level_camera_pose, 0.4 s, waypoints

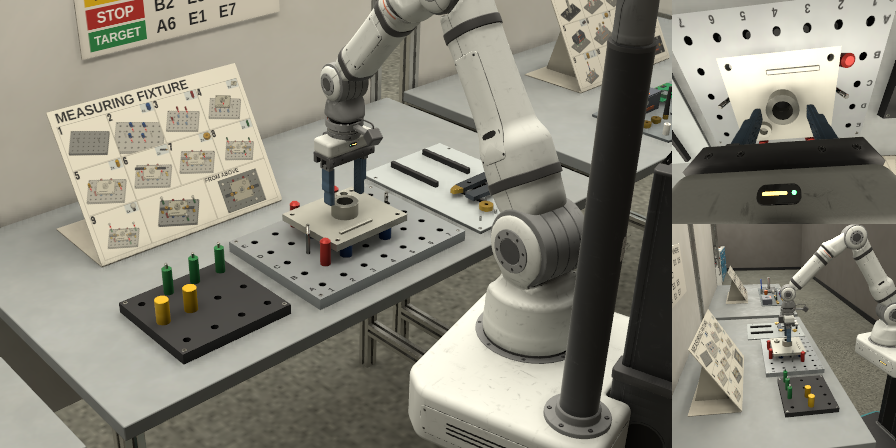R 12 835 1648, 0 100 0, -75 0 -66, 64. Camera 949, 0 48 88, 100 0 0
R503709662500600500425500434064

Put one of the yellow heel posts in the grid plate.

R488700648499600499425499434038
